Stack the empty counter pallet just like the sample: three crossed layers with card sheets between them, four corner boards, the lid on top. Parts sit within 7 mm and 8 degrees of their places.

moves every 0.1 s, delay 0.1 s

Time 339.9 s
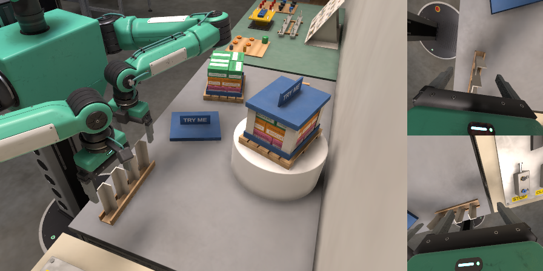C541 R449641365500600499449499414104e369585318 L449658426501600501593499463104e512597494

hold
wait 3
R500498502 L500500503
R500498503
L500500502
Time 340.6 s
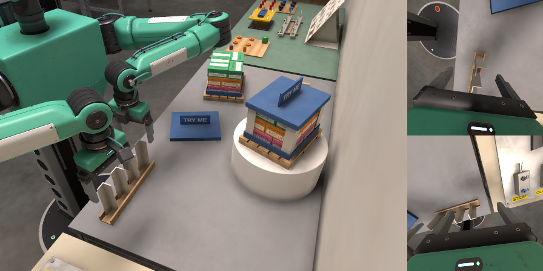C541 R449641365500600499449499414104e369584318 L449658426501600500593499463104e512597494

hold
hold
L500499501500500500460
L500499501500500500460
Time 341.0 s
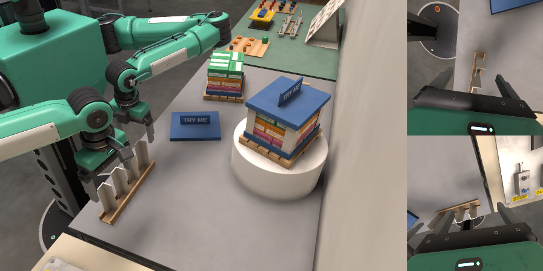C541 R449641366500600499449499414104e369584318 L449658427501600500593499463103e513597494

L500499501500500500460
L499499501500500500460
L499499501500500500464
hold
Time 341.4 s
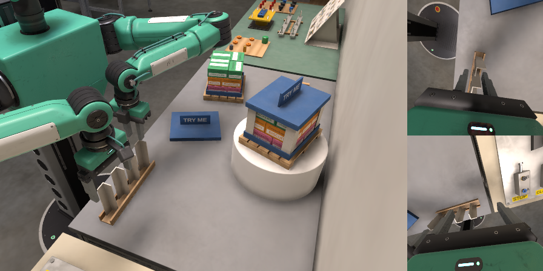C541 R449641366500600499449499414104e369584318 L449658427501600501593499463022e513597494

L500500501
L500506498499500501500
L500512494
R500500501 L500514495499500501500
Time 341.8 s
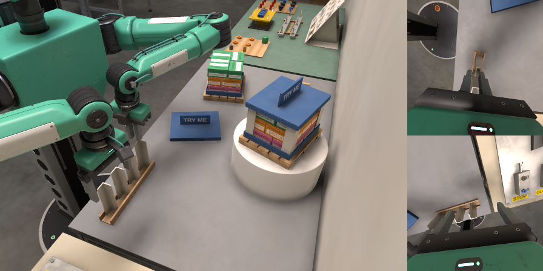C541 R449641366500600499449499414104e369584318 L450660426500600500593500463018e513598494

L499513498
L499508501
hold
hold
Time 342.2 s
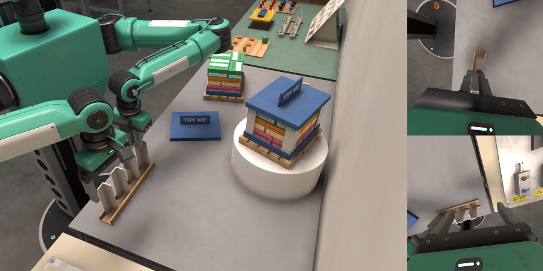C541 R449641366500600499449499414104e369584318 L450665424499600499593500463018e513602493

hold
L500499501500500500483
hold
hold
hold
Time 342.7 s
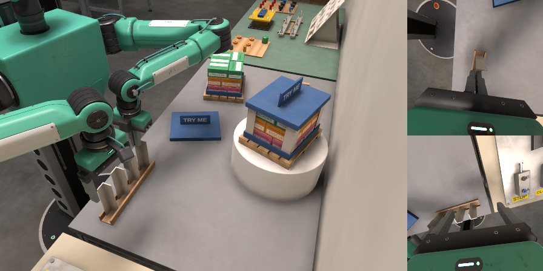C541 R449641366500600499449499414104e369584318 L450665424499600499593500463002e513602493

L499493501
L500480502
L503474508
L507479520499499499500e503486524
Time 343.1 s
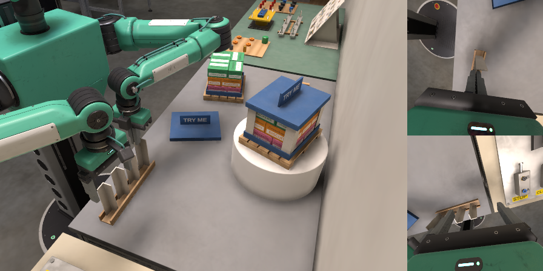C541 R449641366500600499449499414104e369584318 L450661425499600499593500463002e513600494

L513485532e505490538
L520488540500498500500
L525489546500498500500
L528489550500498499500
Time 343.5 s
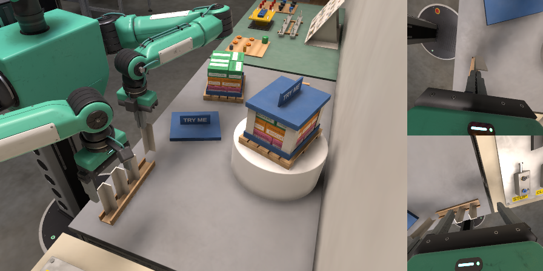C541 R449641366500600499449500414104e369584318 L456653436500600498594499465002e515595510

L530488552499498499500
L530489553500498500500e486503578
L529490553500498500500
L528490553500497499500
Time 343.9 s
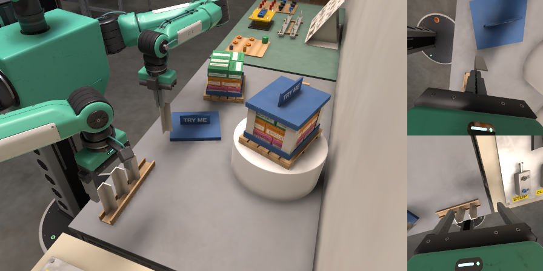C541 R449641366500600499449499414104e369585318 L469648459500600497595499468002e512597543

L525491554500497499500
L522493556500498499500
L519494557500498499500
L517496558500498499500
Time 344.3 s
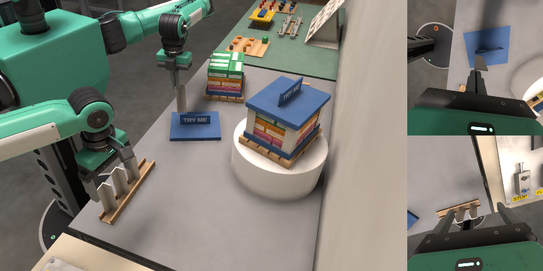C541 R449641366500600499449499414104e369585318 L481645482502600496596497471002e498602576

R499499500 L515497559500498499500
L513497559500498499500
L512498559500497499500
L511498559e439518533
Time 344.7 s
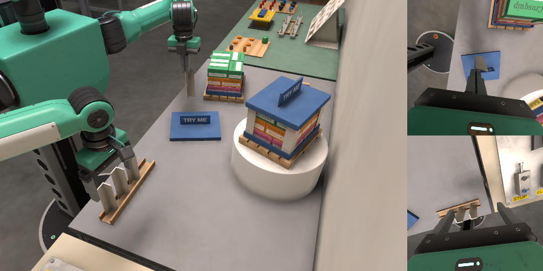C541 R449641366500600499449499414104e369585318 L488643508503600494597496474002e473610601

L509499559500498500500e441520526
L507500560500497500500e442517520
L507501560500497499500e440503517
L507500560500498499500e441485513
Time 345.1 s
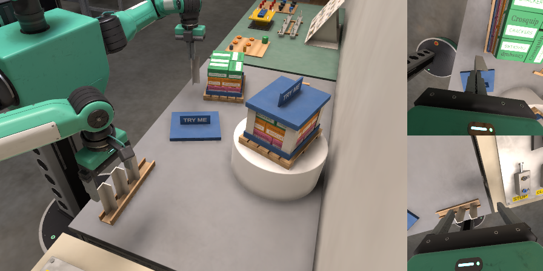C541 R449641366500600499449499414104e369584318 L493643534503600493597495478002e445619614

L508500560500498499500e445475509
L509500560500498499500e453479504
L511500558500498499500e466490502
L513502553500498499500e481497500
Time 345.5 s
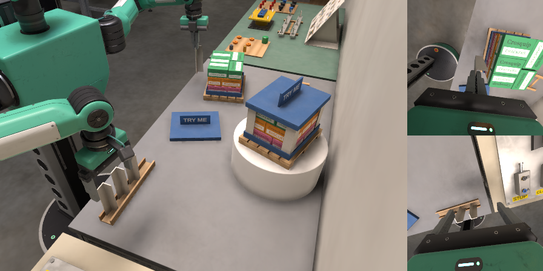C541 R449640366500600499449499414104e369585318 L497644561504600492598494481002e421611618

L515503543500498499500e492500500
L518504531500498499500e503499500
L520505517e513499500
L520505503501499499500e518500500
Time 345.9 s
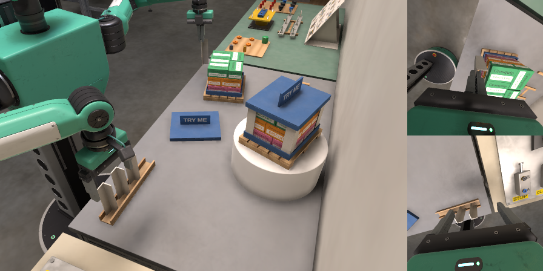C541 R449641366500600499449499414104e370585318 L504646580505600492599493484002e416611618

L517505495
L513505494
L508505496
L503504498
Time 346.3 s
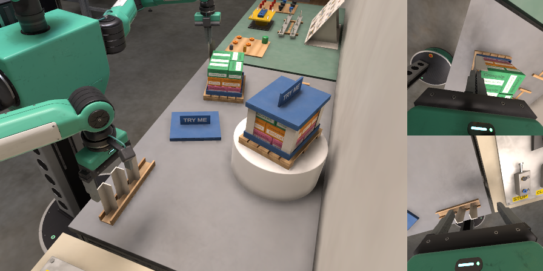C541 R449641366500600499449499414104e369585318 L512649580506600493599493485002e422610618

L500502499
hold
hold
hold
hold
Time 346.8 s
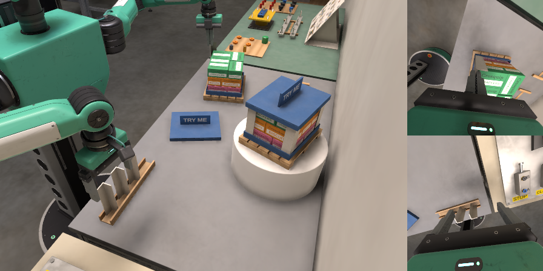C541 R449641366500600499449499414104e369585318 L513650580506600493599493485002e423610618

hold
hold
hold
L498499498
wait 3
L499499499
L499500497
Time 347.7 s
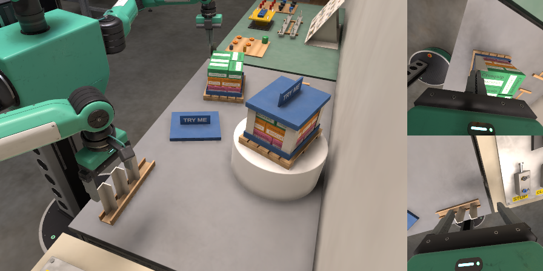C541 R449641366500600499449499414104e369585318 L513650579506600493599493485002e423610618

L500500495
L500501494
L500502496
L500503497
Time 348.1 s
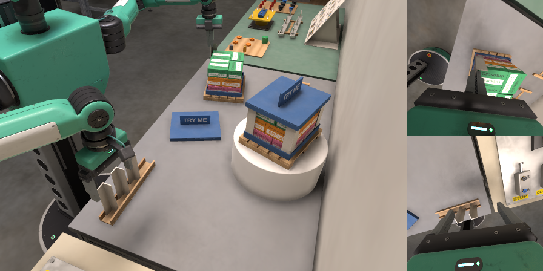C541 R449641366500600499449499414104e369585318 L513651577506600493599493485002e424610618

L500504498
L499504498
L498504499
L498505499
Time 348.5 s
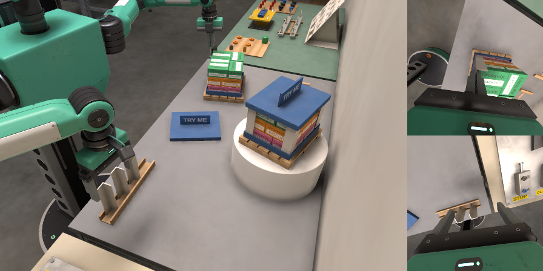C541 R449641366500600499449499414104e369585318 L514653577506600494599493485002e425610618

L499505498499500501500
L500504498500500501500
L500502497501500502500
L501500496503500503500
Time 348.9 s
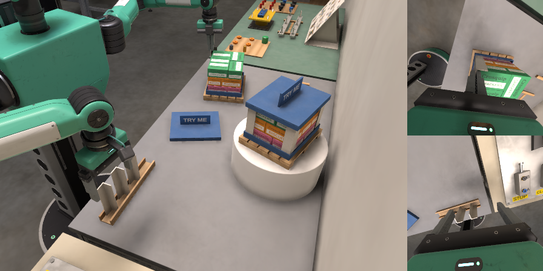C541 R449641366500600499449499414104e369585318 L514655577505600494599494485002e425610618

L501499496504500503500
L501499496503500502500
L500499498501500501500
hold
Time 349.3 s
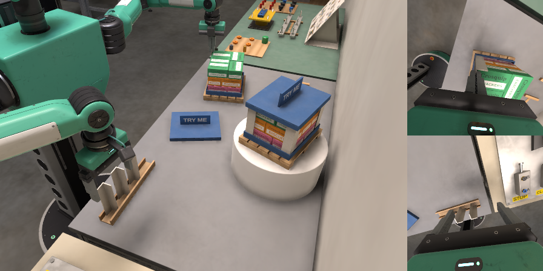C541 R449641366500600499449499414104e369585318 L515656575501600500599499485002e430608617

hold
L498499499500500500520
hold
hold
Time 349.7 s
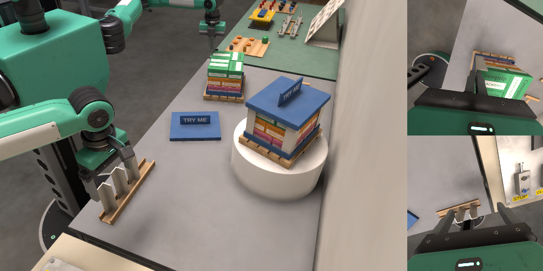C541 R449641366500600499449499414104e369585318 L515656575501600500599499485015e431608617

hold
hold
L497492494
L495483485e508504499
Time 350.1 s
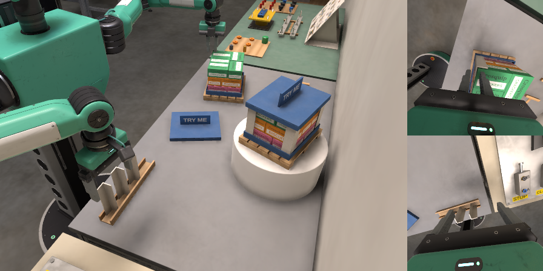C541 R449641366500600499449499414104e369585318 L515656575501600500599499485022e431608617

L491483469500501500500e514505498
L486490454500502500500
L483496444500503500500
L482499441
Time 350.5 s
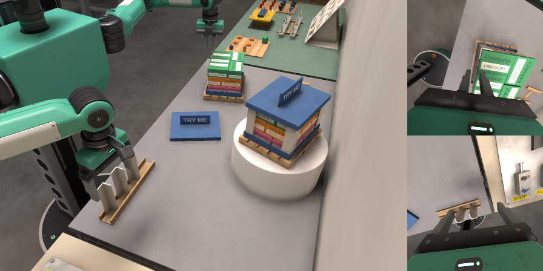C541 R449641366500600499449499414104e369584318 L511650562501600500599499484022e436609616

L483500440500502500500e538502490
L483501440500503500500e544505487
L482501440
L482501440500502501500
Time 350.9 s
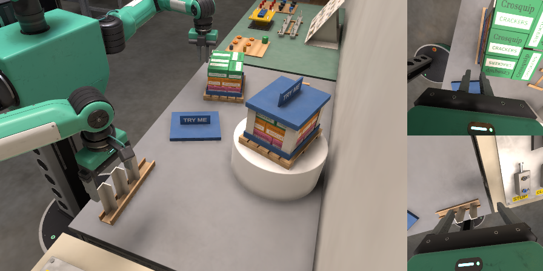C541 R449641366500600499449499414104e369585318 L504650536501600501598499480022e451610612

L481501441500503500500
L480501440499503500500
L478501441499502500500
L477500442499502500500e558503451
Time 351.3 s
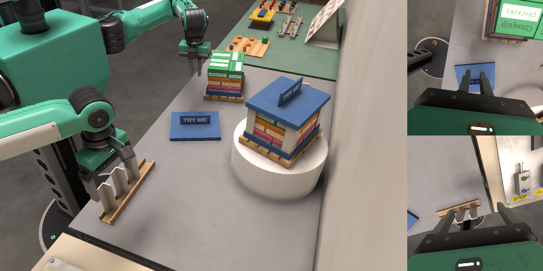C541 R449641366500600499449499414104e369585318 L496651509501600501597499476022e475611599

L476500442499502500500e556501444
L475501443500503500500e553501437
L474501443500503501500e548501431
L473500443499502501500e540500427
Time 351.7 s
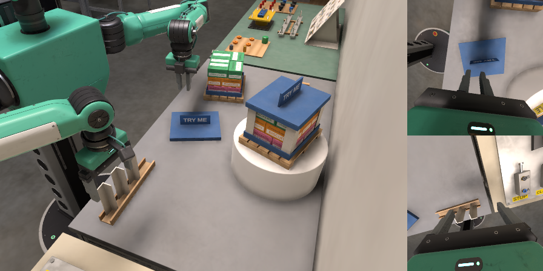C541 R449641366500600499449499414104e369584318 L485652484501600501596499473022e499612574

L471500445499502500500e532499425
L470501446499503500500e525500424
L469501446e517498422
L468501446499502500500
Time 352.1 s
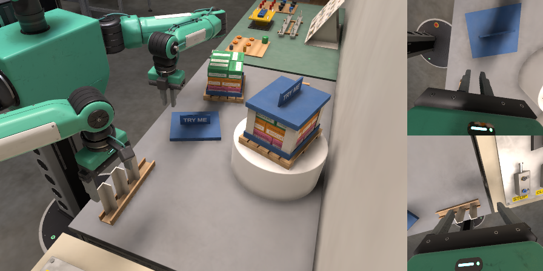C541 R449641366500600499449499414104e369584318 L472652459501600501595500469022e514611541

L468500446499503500500
L468500447
L469501449500502500500
L471501452499503500500
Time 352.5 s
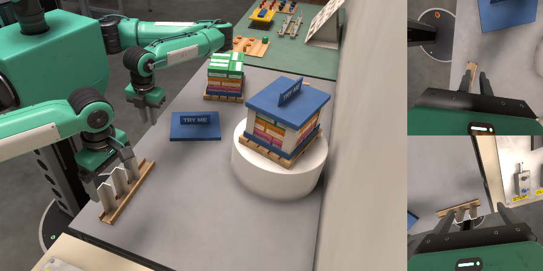C541 R449641366500600499449499414104e369585318 L458653435501600501594500466022e516610507

L475502457
L478503464499501501500
L483505473500501501500
L489506481499501500500
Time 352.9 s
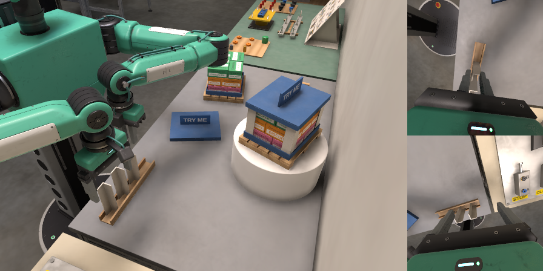C541 R449641366500600499449499414104e369585318 L446654416500600501593500464022e510610483

L494506490
L498505497
L500503501
hold
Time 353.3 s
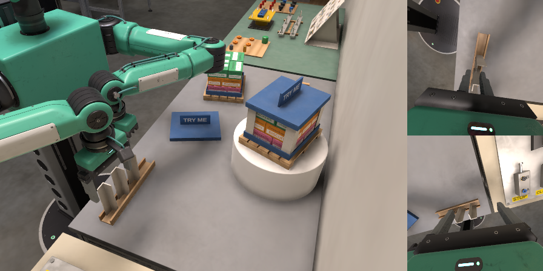C541 R449641366500600499449499414104e369585318 L443657410500600500593500463022e507612477

hold
hold
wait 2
L501499503
hold
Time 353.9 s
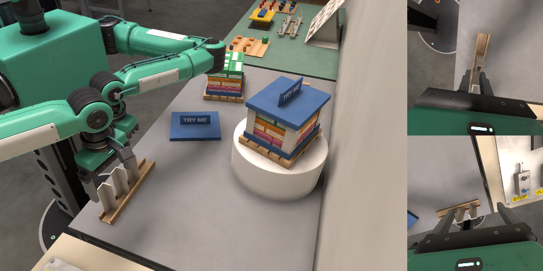C541 R449641366500600499449499414104e369585318 L443657411500600500593500463022e508612477

hold
hold
L500508499500500500495
L501516498499500501500
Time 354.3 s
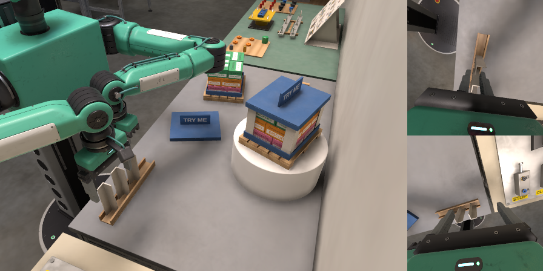C541 R449641366500600499449499414104e369585318 L443658411500600500593500463019e508612477

L501516499
L501512501
L500507501
hold
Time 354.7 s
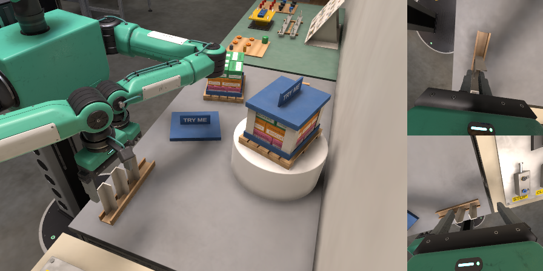C541 R449641366500600499449499414104e369585318 L444664410499600499593500463017e508616478

hold
hold
L499499502500500500483
hold
L500499501
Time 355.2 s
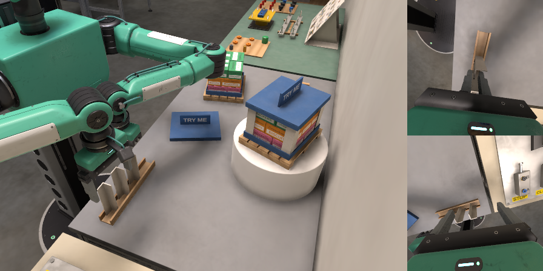C541 R449641366500600499449499414104e369585318 L444665410499600499593500463004e508617478

L500499501
L500491502
L500477503e501484501
L505467511500495499500
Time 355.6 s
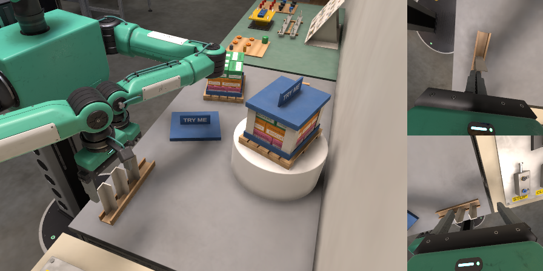C541 R449641366500600499449499414104e369585318 L444663410499600499593500463002e508616478

L512464524499487499500
L518469538499481499500
L524479548499479499500
L526488552499479499500
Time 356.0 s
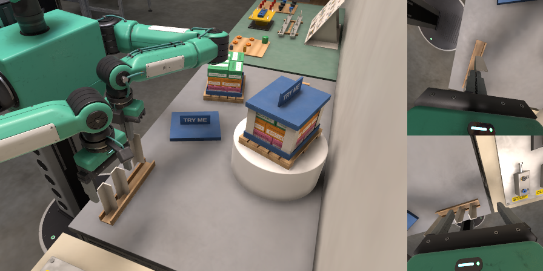C541 R449641365500600499449500414104e369585318 L449649419501600498598499479002e512607488

L527494554499478499500
L527497555500478499500
L526499555500478499500
L526500555500478499500
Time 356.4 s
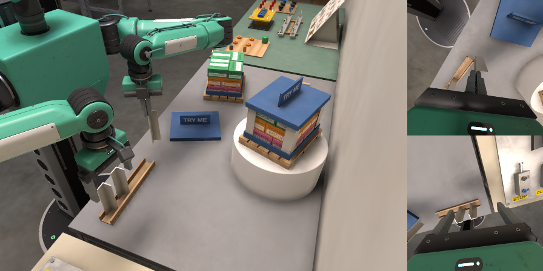C541 R449641366500600499449500414104e369585318 L461646442503600497599498512002e516606516

L527500555500478499500e488502577
L527500554500478498500e482501577
L526499554500478498500
L526499554500478498500
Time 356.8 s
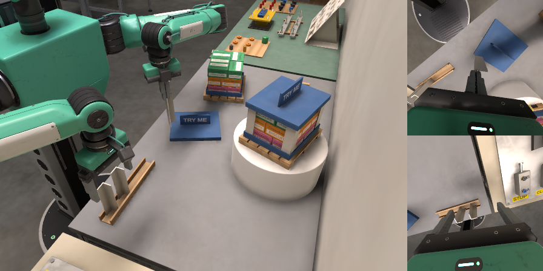C541 R449641366500600499449499414104e369584318 L473646465505600497590497544002e512606549

L526500554500478499500
L526499553500478499500
L526499553501478498500
L526499553501478498500
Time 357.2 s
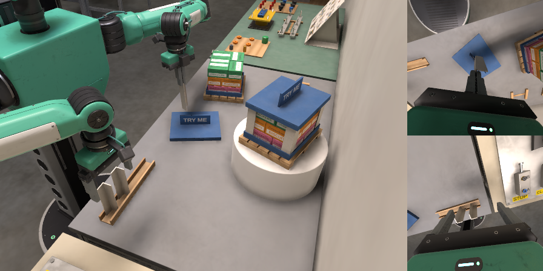C541 R449641366500600499449499414104e369584318 L486646489508600498570496571002e495609580

L526499553501478498500
L525499550501479498500
L523500547501480498500
L520501542501483499500e468503520
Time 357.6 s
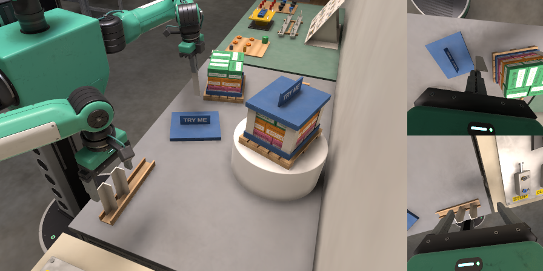C541 R449641366500600499449499414104e369584318 L498646512510599502543494590002e473610600

L518502536501485499500e475503514
L514504528500488499500e482503511
L510506520500491499500
L506506513501494499500
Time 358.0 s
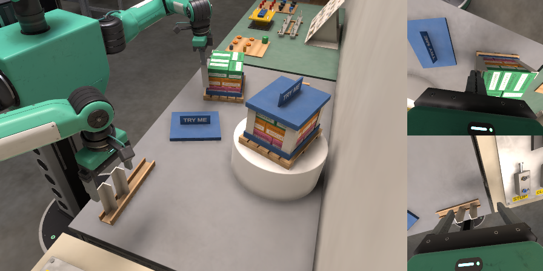C541 R449640366500600499449499414104e369585318 L506647528510599505521493598002e460611608

L502504506501497499500
L500502501
hold
L498500500
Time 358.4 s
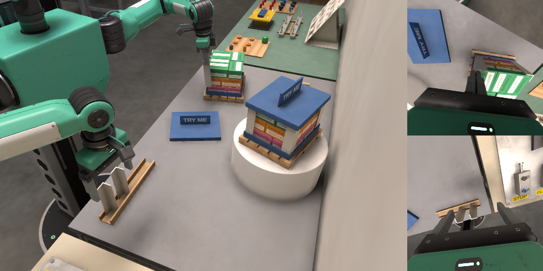C541 R449641366500600499449499414104e369585318 L508650532511599506515492599002e458611609

hold
L499499500500499500500
hold
L499499500500500500500
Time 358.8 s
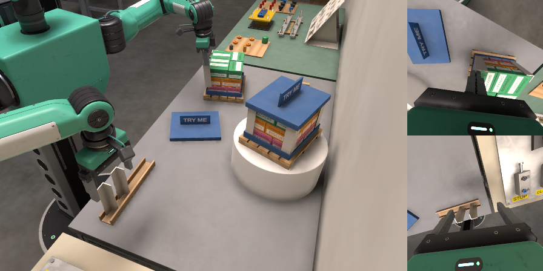C541 R449641366500600499449499414104e369584318 L508650532511599506515492599002e458611609

hold
hold
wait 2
L498498498
L497498498
